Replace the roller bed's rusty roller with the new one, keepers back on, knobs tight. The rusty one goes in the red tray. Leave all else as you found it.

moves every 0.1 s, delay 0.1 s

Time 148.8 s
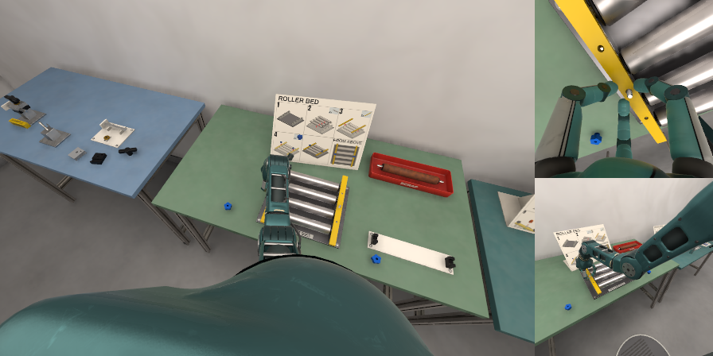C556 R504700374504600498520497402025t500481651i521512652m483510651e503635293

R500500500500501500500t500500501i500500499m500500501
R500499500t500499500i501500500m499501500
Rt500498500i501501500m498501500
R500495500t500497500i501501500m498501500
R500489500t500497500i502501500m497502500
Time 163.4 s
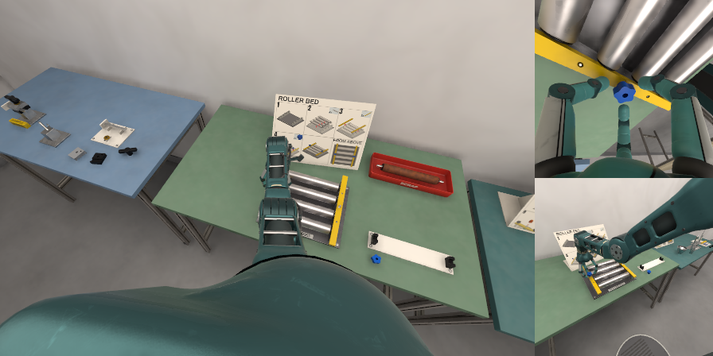C556 R506695374495597476479476405048t500468652i528516652m472516652e504624306

R500500500500500500500
hold
hold
R499500499500501500500t500504500i496498500m503498500
R499500499499502500500t500510500i492495500m508495500
R500500500499507500500t500511500i490494500m509495500
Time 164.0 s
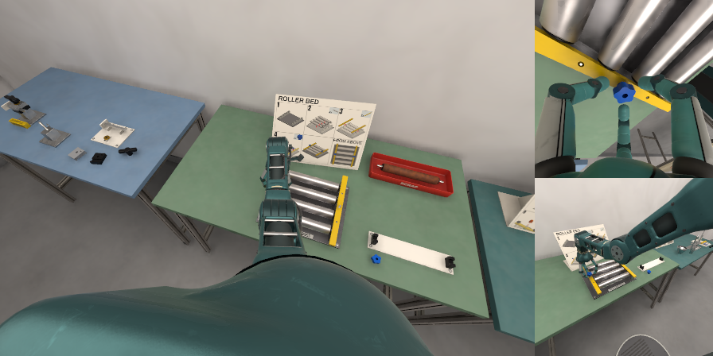C556 R506695374495597477479476405047t500468652i527516652m472516652e504624305

R501499500500515500500t500511500i490494500m510494500
R501500499500532500500t500503499i495497498m505497498
R501500498500549500500t500516492i480488488m520489489
R501501498500557500500t500527484i467481475m532482476
R500500498500559500500t500534477i460477465m539478466
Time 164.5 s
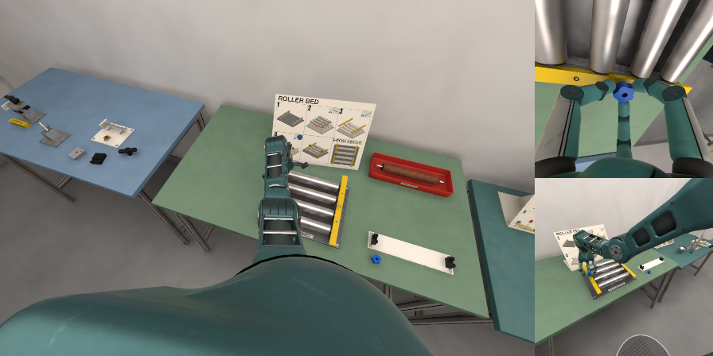C556 R506695373484597481438475425028t500478652i519511652m481511652e503623306

R500499498500559500500t500532479
R499499498500559500500
R498498498499559500500
R498498499499559500500
R498498499499559500500
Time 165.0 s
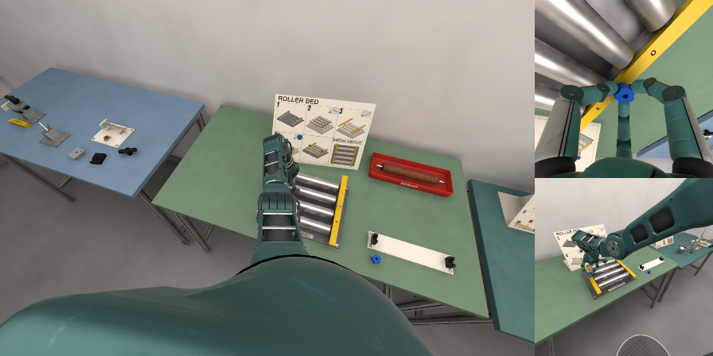C556 R507695373476597506406476523025t500481650i518511651m481511651e503620309

R498498500500559500500
R497498500500559501500
R498498501500559501500
R498498501500559501500
R498498502501559500500
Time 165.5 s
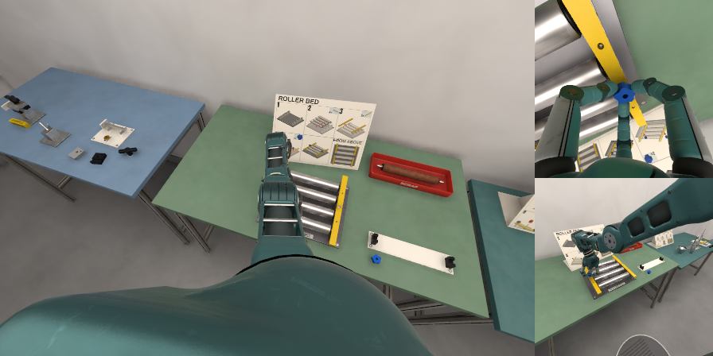C556 R506695373495597523479476595024t500481650i518511651m482511651e504616313

R498498502501559500500
R499498503501559501500
R500498503501559501500
R500498503502559500500
R501498503502559500500
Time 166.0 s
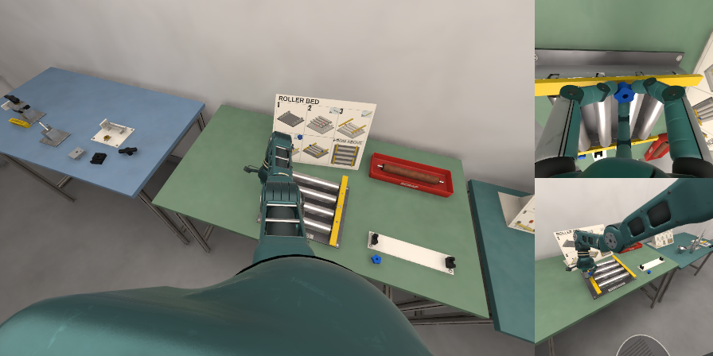C556 R506695373520597514575476561024t500481650i518511651m482511651e505617312

R501498503502560501500
R502498502501560500500
R502498502501559500500
R503498501501559499500
R503498501501559499500
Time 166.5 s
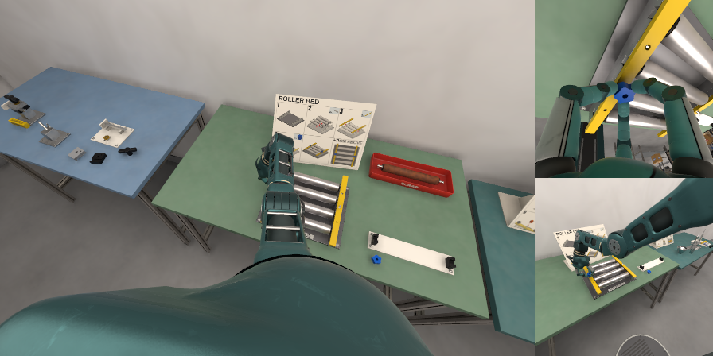C556 R506695373522597488588475459025t500481650i518511651m482511651e505621308

R503498500501559499500
R503498500502556499500
R502498499502535499500
R501498499501512499500t500530481m539479468
hold
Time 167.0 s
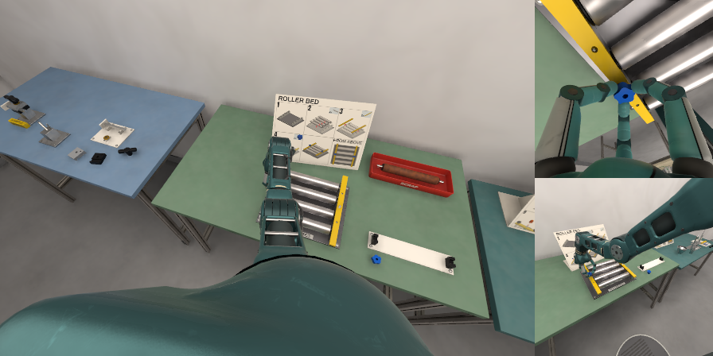C556 R506695373503597476516476404025t500481650i518511651m482511651e504624305

hold
Rt500523487i468482477m531483478
R500498499500498500500t500508496i488493494m512494494
R500498499500494500500t500499500i500500501m500500501
R500498499500487500500t500499500i501500500m499501500
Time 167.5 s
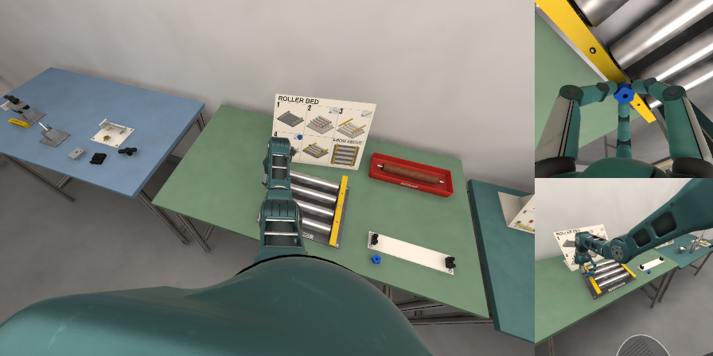C556 R506695373504597476516476404026t500479651i519511651m481511651e504624305

R499498499500469500500t500499500i501501500m499501500
R499498498500450500500t500499499i501501499m499501499
R499498498500442500500t500495500i505503500m495503500
R499499498500441500500t500492500i507504500m493504500
R500499499500441500500t500491501m494504501
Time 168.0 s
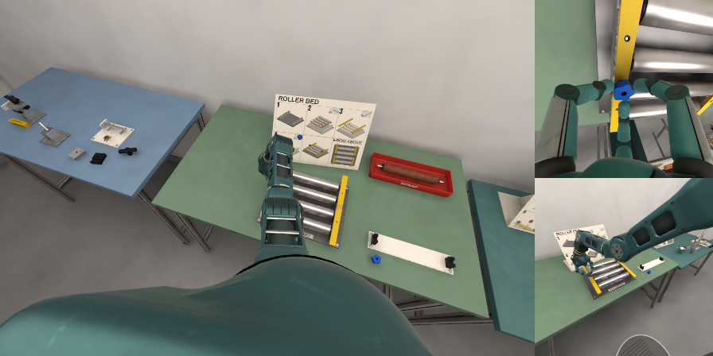C556 R506694373520597486579475443035t500474651i523513652m477513651e505623306

R500499499499441500500t500495501i504502501
R500499499499441500500
R500500499500441501500
R501500499500441501500
R501500498499441500500
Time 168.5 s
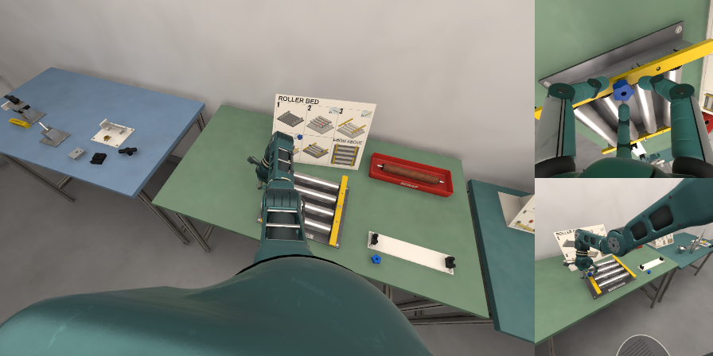C556 R506694373521597512585476547047t500468652i528516653m473516652e505619310

R501499499499442500500
R501499500500442500500
R501500500500441500500
R501500500500441500500
R501499500500441499500
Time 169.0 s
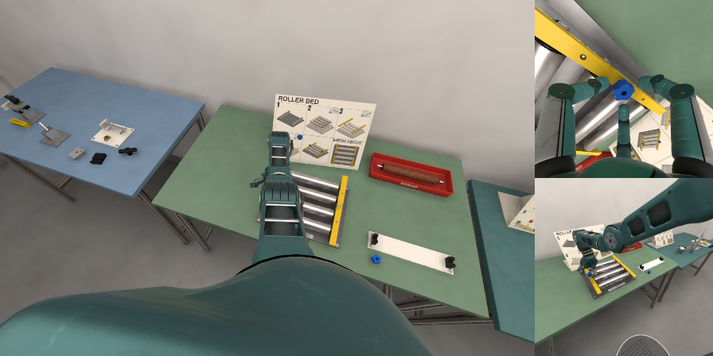C556 R506694373499597524496476597047t500468652i528516653m473516652e504616313

R501500500500441499500
R501500501500441500500
R500500501499441500500
R500500501500441499500
R500500502500441499500
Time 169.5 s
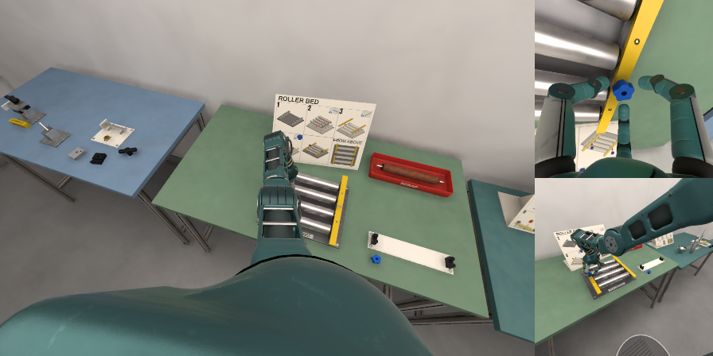C556 R506694373477597509411476538047t500468652i528516653m473516652e503618311

R500500501500441500500
R499500501500441500500
R499501501501441500500
R499502501501442500500
R499502501500442500500
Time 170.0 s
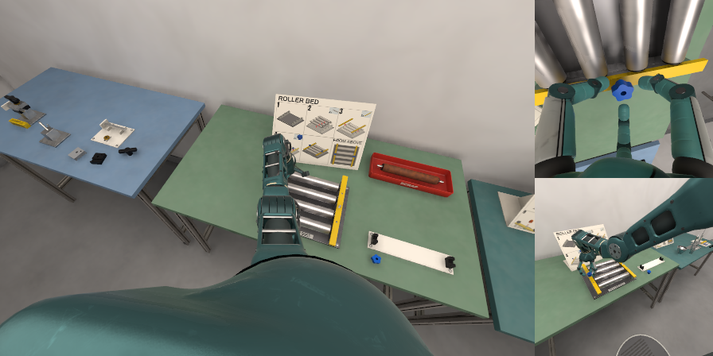C556 R506694373482597483427475436047t500468652i528516653m473516652e503623307

R499502501500446500500
R500501501501466500500
hold
R501500500500498500500
hold
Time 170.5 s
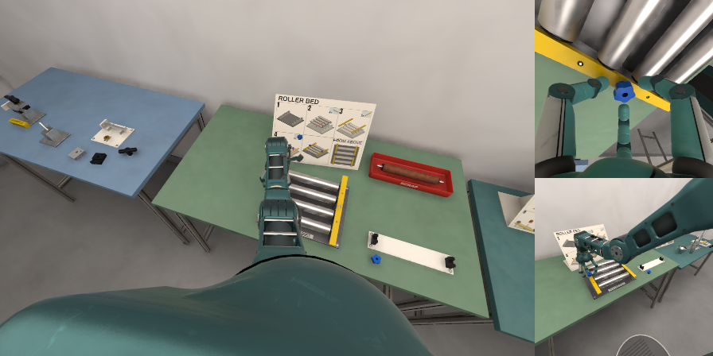C556 R506695374495597476479476405047t500468652i528516653m473516652e503624305

hold
R500500499500501501500t500502501i497498500m502499501
R500500499500503501500t500507501i492495500m506496501
R501500499500507500500t500511500i489494500m510494500
R501499500500514500500t500513500i490494500m511494500
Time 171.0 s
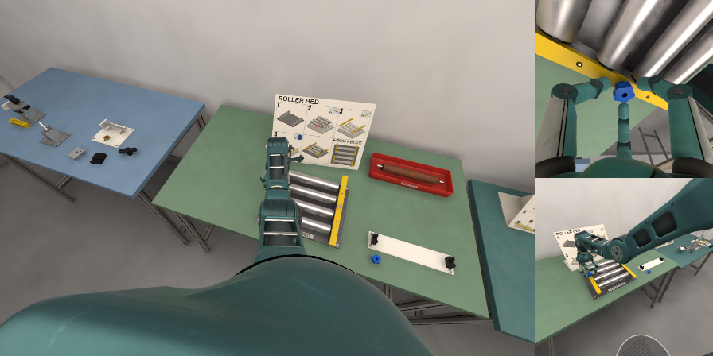C556 R506695374494597476477476406039t500472653i524514653m475514653e504624305

R501500499500532500500t500510497i488493495m512493495
R501500499500550500500t500521489i474485483m526485483
R501500498500557500500t500532479i461478467m538478467
R501499498500559500500t500530481i464479470m536479470
R500499498499559500500t500531480i461478466m539478467
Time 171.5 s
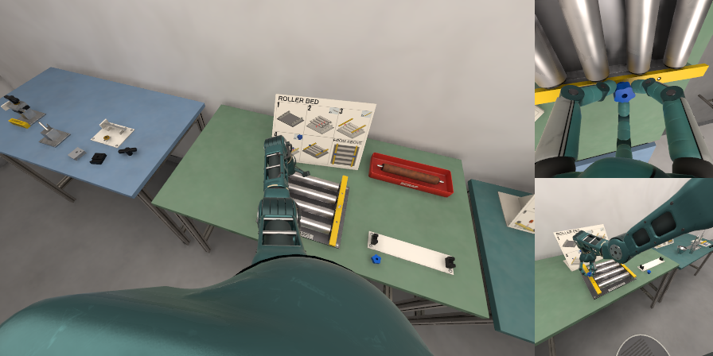C556 R507695373479597488417475450025t500480651i518510652m481511652e503623306

R499498498499559500500t500532479i460477464m540477465
R499498498500559500500m541477464
R499498499500559500500
R498498499499558501500i459477463
R498498499500558501500
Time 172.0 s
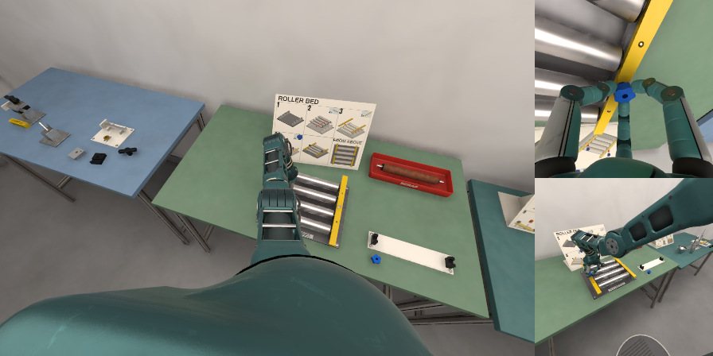C556 R506695373480597514419476553024t500480651i518510652m481511652e503619310

R498498500500559500500
R498498500500559501500
R499498501500559501500
R499498501500559501500
R499498502500559501500
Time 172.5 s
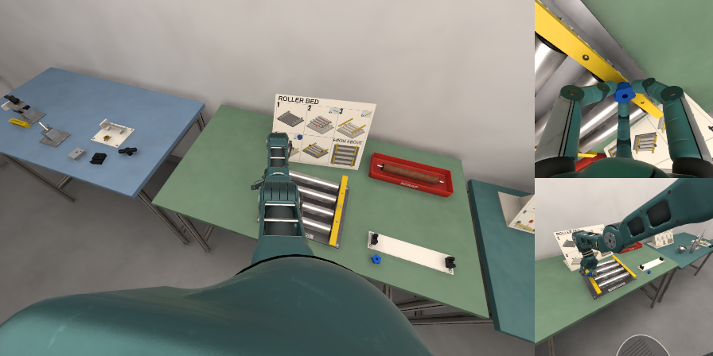C556 R506695373503597524511476596024t500480651i518510652m481511652e504616313

R499498502501559501500
R500498502501559500500
R500498502501559500500
R501498502501559500500
R501498502501560500500
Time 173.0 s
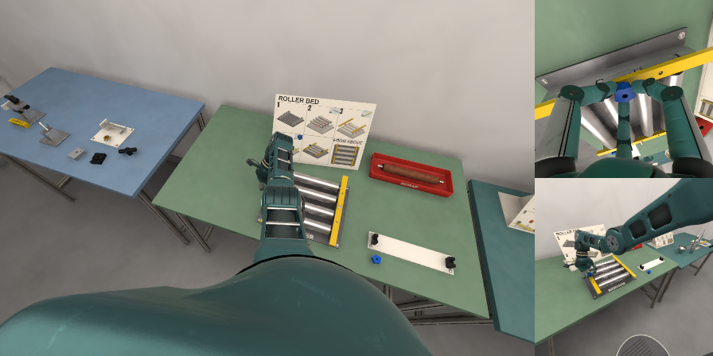C556 R506695373523597507591476532024t500480651i518510652m481511652e505618310

R502498502501559500500
R502498501501559500500t500531480i459477463m541478464
R502498501501560499500i459478463m541478464
R503498500501559499500i459478463m541478464
R503498500501559499500i459478463m541478464
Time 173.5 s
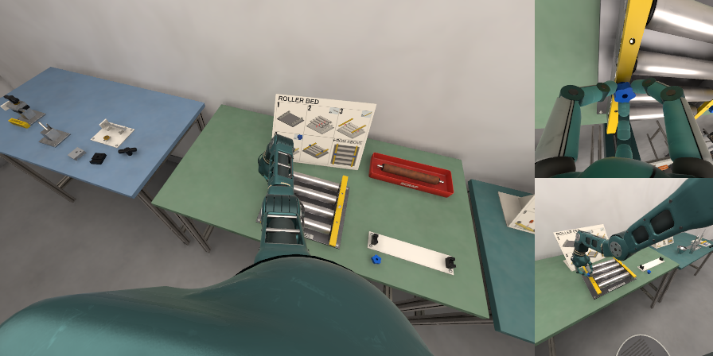C556 R506696373517597482569475432025t500480651i518510652m482511652e505622307

R502498499501555499500i459478463m541478464
R501498499501534499500i459478463m541478464
Ri459478463m541478464
R500498499i459478463m541478464
Ri459478463m541478464
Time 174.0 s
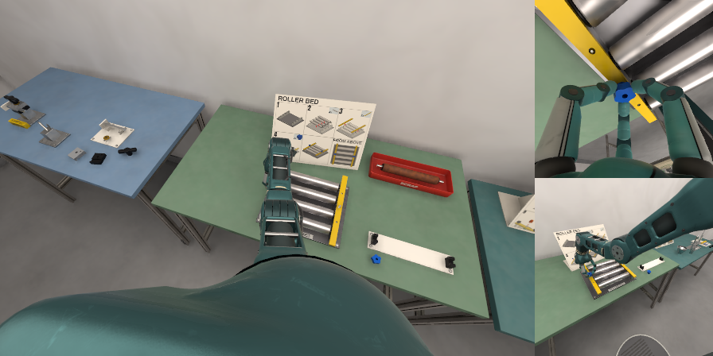C556 R506696373502597476514476404024t500480651i518510652m482511652e504624305

Rt500525486i466482475m534482475
Rt500509496i487493494m513493494
Rt500499500i500500501m500500501
R500498499500494499500t500499500i501500500m499501500
R500499499500486500500t500499499i501501499
R499499499500469500500t500499499i501501499m499501499
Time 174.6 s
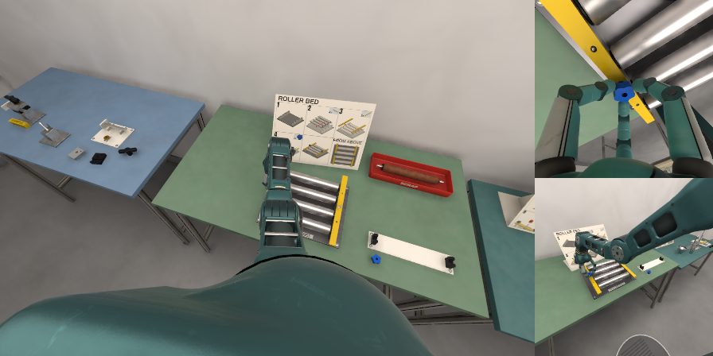C556 R506695374505597477520476405030t500477652i520512653m480512653e504624305

R499499498500451499500t500495500i505503499m495503499
R499499498500442500500t500490501i509505500m492505500
R500498499500441500500t500489501m493504500
R500498499500441500500t500495501i505503501
R500500498500441500500i501501500
